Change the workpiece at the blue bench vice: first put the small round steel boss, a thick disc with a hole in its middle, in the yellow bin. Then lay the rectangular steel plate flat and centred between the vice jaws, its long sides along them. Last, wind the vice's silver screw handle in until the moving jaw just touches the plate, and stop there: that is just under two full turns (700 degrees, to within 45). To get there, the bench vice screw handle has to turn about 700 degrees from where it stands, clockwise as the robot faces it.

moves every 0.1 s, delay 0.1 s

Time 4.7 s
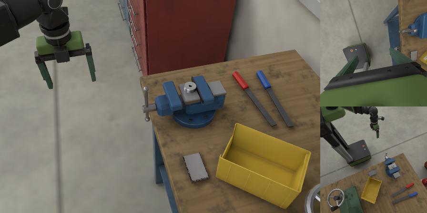C549 R438652407500600500597500525110e421585388

hold
R501500501500501500500
R506500501500503498500
R514500503500508495500
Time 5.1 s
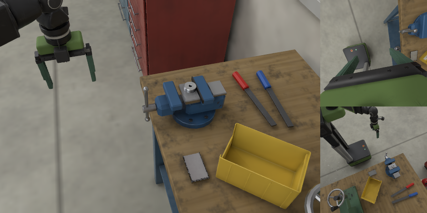C549 R438652407500600500597500524110e422585388

R525499505500514492500
R537498508500521488500
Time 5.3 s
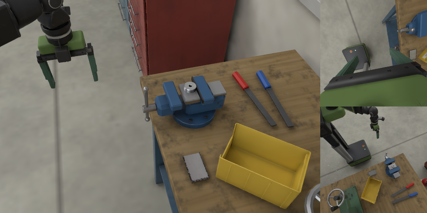C549 R441652408504600500598496518110e422585389

R548496511501527485500
R558493513503533481500
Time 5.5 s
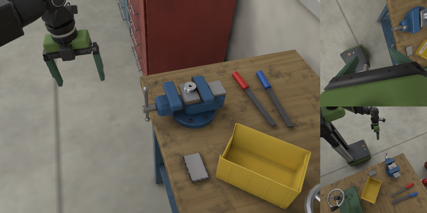C549 R448651410511599499599489504110e424585391

R567489515506537477500
R574484518510540474500
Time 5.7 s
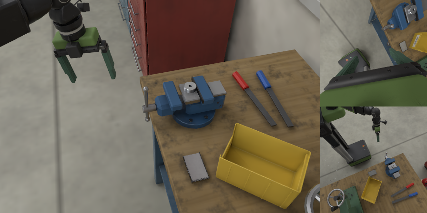C549 R458650412522598498596478485110e427585394

R579479520513541472500
R581474523517541471500
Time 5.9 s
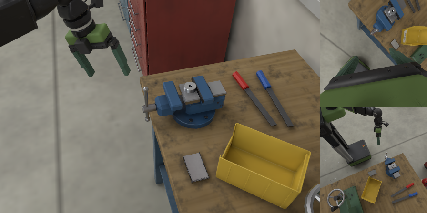C549 R471647415535593498586466462110e430585398

R581468525521540470500
R579463527525537469500
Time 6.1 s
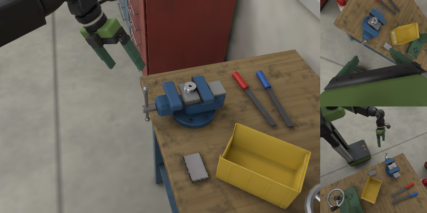C549 R484643419549587497569459440110e434585402

R574460529528533470500
R569458531529529471500
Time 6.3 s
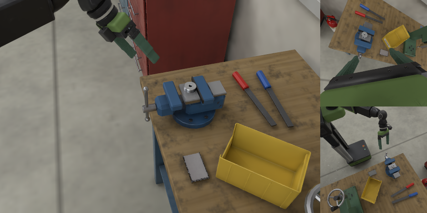C549 R496637424562578498549460422110e438585406

R562457531530525474500
R554458531529520476500
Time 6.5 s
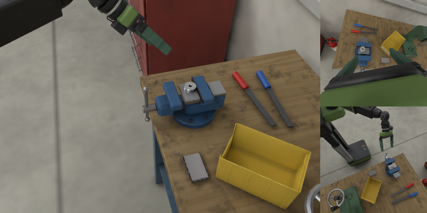C549 R506631429572569500531468410110e441585410

R545461529527515479500
R537465527524511482500
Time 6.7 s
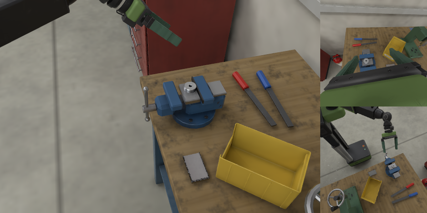C549 R514625433580560502518480404110e444585413

R529471523521508486500
R521477518516506489500
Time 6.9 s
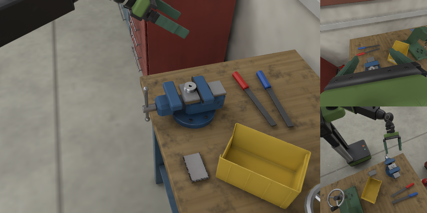C549 R519620437585553505512491401110e446585415

R514484512511503493500
R507490507
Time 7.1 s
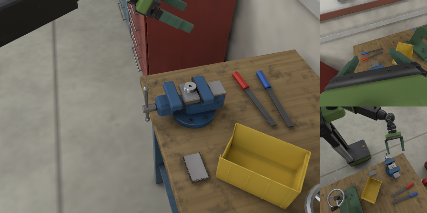C549 R522618440587549506509498400110e447585417

hold
R501498501501500499500
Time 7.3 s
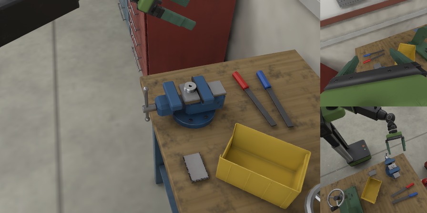C549 R523617441588547507508500400110e447585417

hold
hold
hold
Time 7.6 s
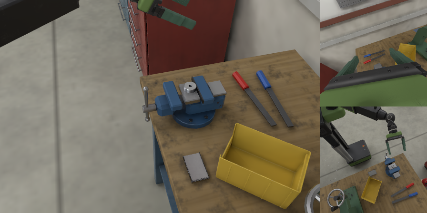C549 R523616441588547507508500400110e447585417

R500501500
R500505500e500506501
R500511500e500512501
R500518500e500519501
